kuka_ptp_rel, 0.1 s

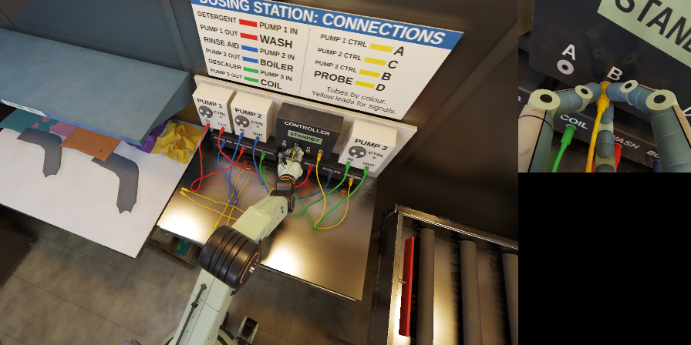R joints 8 36 95 155 39 -69, 755 -49 1082, 97 12 -21, 11 -99 -6, 8, tips 0 -12 145, 10 5 144, -11 7 145. Torso joints 280. Base. Camera 199 -141 1909, 44 20 -88, 38 -93 -2

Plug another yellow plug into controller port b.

GRIP(0.0)
SET_thumb({thumb_x 0.0, thumb_y -1.3, thumb_z 0.2})
SET_index({index_x 1.3, index_y 0.1, index_z 0.2})
SET_middle({middle_x -1.1, middle_y 0.6, middle_z 0.1})
